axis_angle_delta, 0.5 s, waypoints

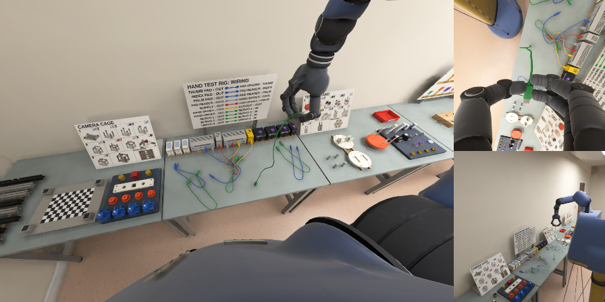R 509 -357 514, 0 0 -100, 97 24 0, 6, tips 0 -16 158, 15 11 160, -15 14 160. Base. Head -12 52. Camera 128 -24 874, 60 -12 -79, -21 -98 0

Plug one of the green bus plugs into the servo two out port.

position: 1.0 -4.2 -3.0; rotation: -0.12 -0.28 0.95 2.1; gripper: 0.0; thumb: 0.0 0.5 -0.3; index: 0.0 -0.4 -0.3; middle: 0.0 -0.5 -0.2
base: 0.0 0.0 0.0
